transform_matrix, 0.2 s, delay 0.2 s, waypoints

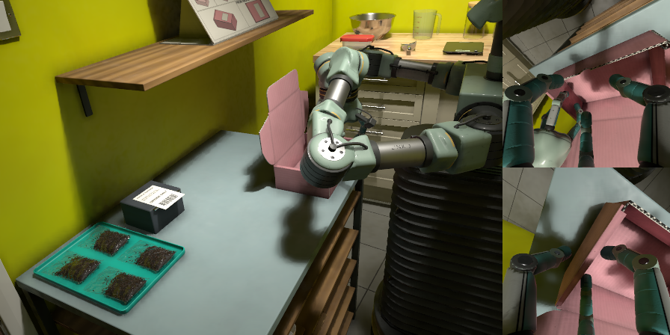R 458 26 858, 0 1 -100, 1 100 1, 47, tips 0 -32 146, 27 16 146, -27 16 146. L 380 150 930, 13 -26 -96, -3 96 -27, 70, tips 0 44 147, 37 -21 147, -37 -21 147. Base. Camera 87 1147 1413, 45 -75 -48, -88 -47 -8
right matrix: -1.000 0.009 0.000 0.458 0.009 1.000 0.005 0.026 0.000 0.005 -1.000 0.858; gripper: 0.047; thumb: 0.000 -0.032 0.146; index: 0.027 0.016 0.146; middle: -0.027 0.016 0.146
left matrix: -0.991 -0.027 0.130 0.380 -0.061 0.964 -0.260 0.150 -0.118 -0.266 -0.957 0.930; gripper: 0.070; thumb: 0.000 0.044 0.147; index: 0.037 -0.021 0.147; middle: -0.037 -0.021 0.147
base: 0.000 0.000 0.000

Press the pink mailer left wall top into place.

right matrix: -1.000 0.007 -0.004 0.456 0.007 1.000 0.008 0.023 0.004 0.008 -1.000 0.891
left matrix: -0.999 -0.022 0.033 0.418 -0.026 0.989 -0.145 0.218 -0.030 -0.146 -0.989 0.931; gripper: 0.074; thumb: 0.000 0.045 0.147; index: 0.039 -0.023 0.147; middle: -0.039 -0.022 0.147
base: 0.000 0.000 -0.001
